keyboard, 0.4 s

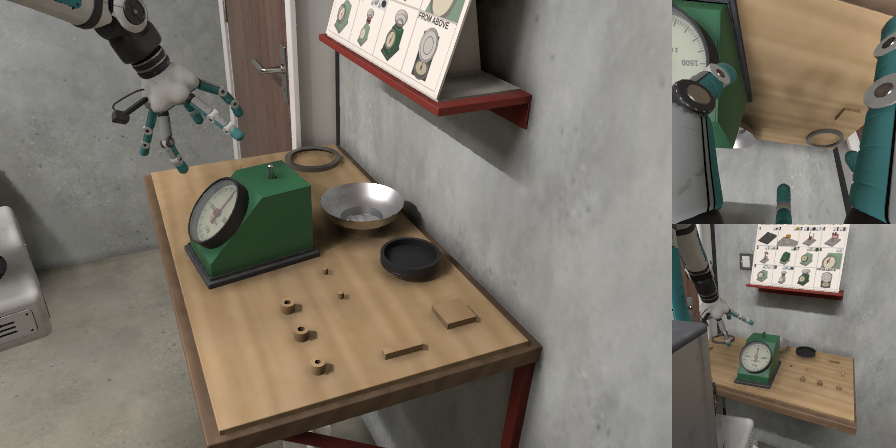R -254 413 1052, 38 90 20, 30 -32 90, 148, tips 0 -82 146, 113 -37 129, 48 66 146, -48 66 146, -113 -37 129. Base. Camera 604, -1 50 87, 100 1 0

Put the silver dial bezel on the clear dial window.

B 43 117 -0.4
